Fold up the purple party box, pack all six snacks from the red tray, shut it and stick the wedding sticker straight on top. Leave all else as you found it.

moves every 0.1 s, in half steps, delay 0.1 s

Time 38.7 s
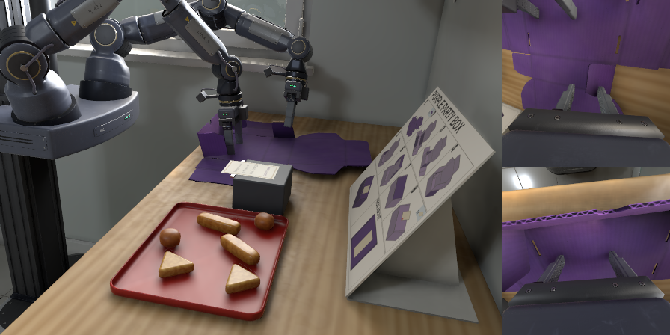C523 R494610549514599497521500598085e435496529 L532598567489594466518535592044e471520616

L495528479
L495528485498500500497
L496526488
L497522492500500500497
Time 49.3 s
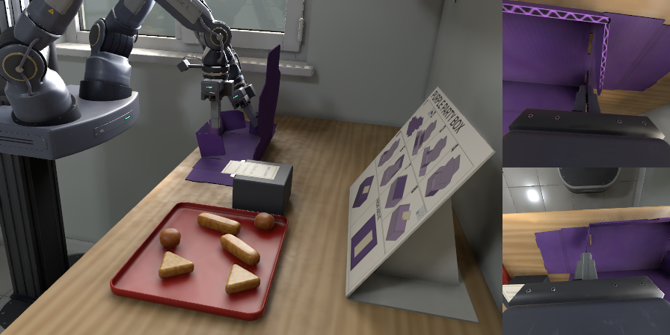C523 R482587524506600500517499598000e421478506 L510602583552585490519500598003e442484578

R545496454501502431500
R551496451500502427500
R556498457500500427500
R565500461498500436500
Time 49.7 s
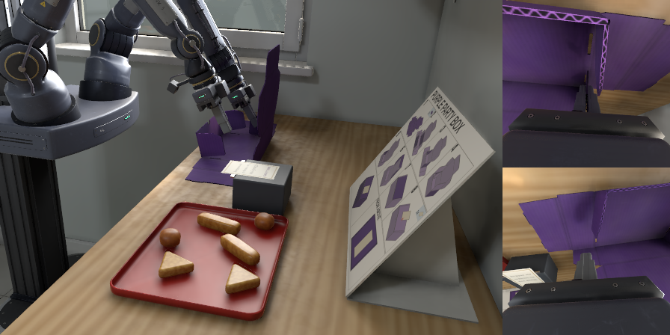C523 R491587515550587500516490598000e415474510 L510602583553584490519500598002e442484577

R582506458494502448500
R587524464492504463500
R571550474494504475500
R537564492499502494500
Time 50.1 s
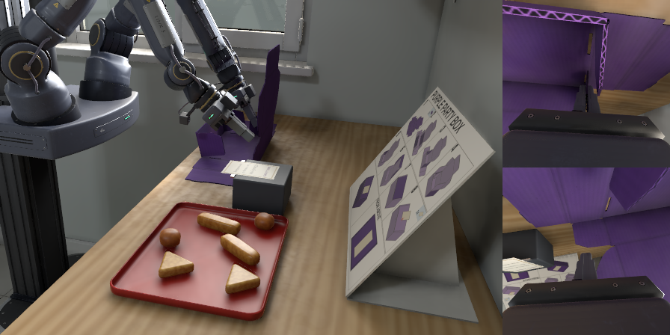C523 R507589507578562498513487598000e426485527 L510602583553584489519501598002e442484577

R489556510505498519500
R455548523511494541500
R447552535512492551500
R453546538513492553500
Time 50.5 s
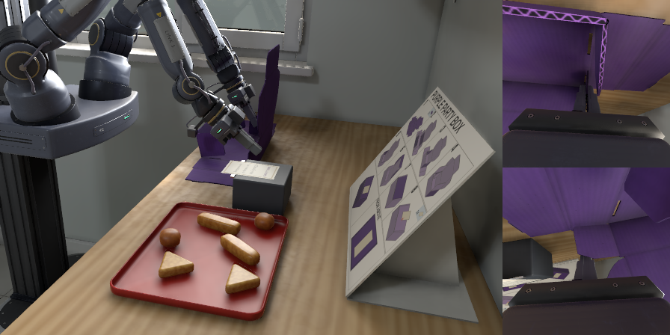C523 R508597507573568501513485598000e431489521 L509602583553584490519500598002e442484577

R462516539511494541500
R463498547507496529500
R468500562503498520500 L498502502
R479502572
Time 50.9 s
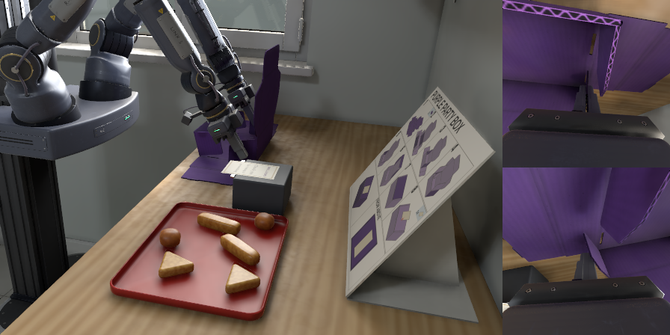C523 R500603516549587509514482597000e429487501 L510602583552585490519501598002e442484578

R499500571501500504500
R521498566
R543498552e522524511
R556498533e529534491
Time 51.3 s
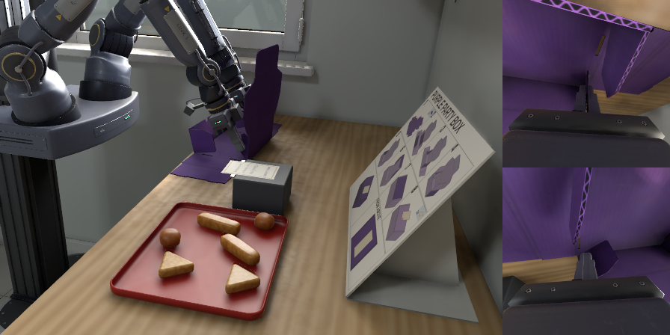C523 R499603530544589510515482597000e430487510 L509602583552585490519500598002e442484577

R549498514e524530488
R525498506e513516494
Re504504497
hold
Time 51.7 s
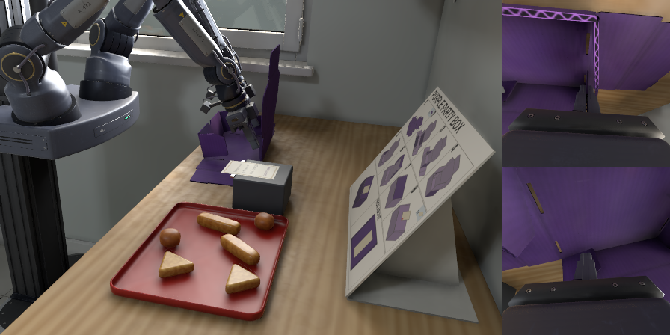C523 R509603535544589510515482597000e435493509 L510602583552585490518500598002e442484577

R487496496
R466490493
R449472484
R442448467
